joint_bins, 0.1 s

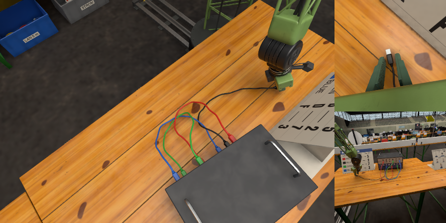R joints -17 61 98 46 35 -141, 813 328 16, -19 38 -91, 90 44 0, 25. Torso joints 830. Base. Camera 1358 95 726, -38 -18 -91, -35 94 -4

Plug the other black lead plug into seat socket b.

128 129 128 129 127 127 61 128 128 128 128
